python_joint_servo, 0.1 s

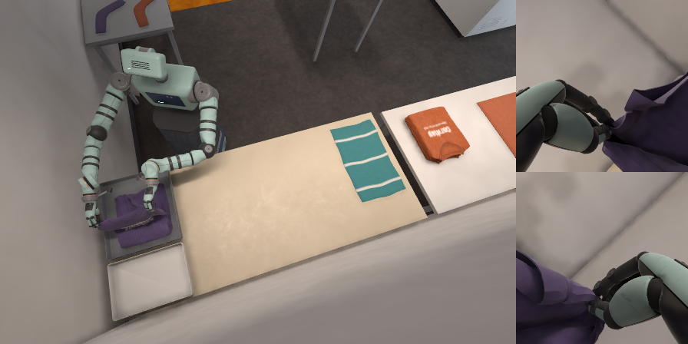R joints 84 33 -41 44 54 -31 24, 833 -155 222, 59 16 -79, 77 20 61, 0, tips 14 37 102, 19 48 105, 4 45 103. L joints 80 28 -48 80 26 -92 97, 726 75 223, 61 12 -79, -77 -15 -62, 0, tips 12 -43 101, 19 -48 105, 2 -46 104. Torso joints 193. Base. Camera 901 592 1430, -34 -2 -94, -13 99 3
right.servo_j([1.465, 0.570, -0.715, 0.775, 0.944, -0.536, 0.417])
right.gripper.move(0.000)
right.move_thumb(0.014, 0.037, 0.102)
right.move_index(0.019, 0.048, 0.105)
right.move_middle(0.004, 0.045, 0.103)
left.servo_j([1.388, 0.489, -0.839, 1.405, 0.453, -1.601, 1.687])
left.gripper.move(0.000)
left.move_thumb(0.012, -0.043, 0.101)
left.move_index(0.019, -0.048, 0.105)
left.move_middle(0.002, -0.046, 0.104)
torso.move(0.193)
base.move(0.000, 0.000, 0.000)

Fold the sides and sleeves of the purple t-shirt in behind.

right.servo_j([1.447, 0.585, -0.708, 0.818, 0.919, -0.554, 0.452])
right.move_thumb(0.017, 0.064, 0.086)
right.move_index(0.016, 0.025, 0.093)
right.move_middle(0.004, 0.038, 0.100)
left.servo_j([1.381, 0.487, -0.835, 1.420, 0.454, -1.616, 1.692])
left.move_thumb(0.018, -0.066, 0.086)
left.move_index(0.017, -0.026, 0.094)
left.move_middle(0.004, -0.036, 0.099)
base.move(0.002, 0.001, 0.000)
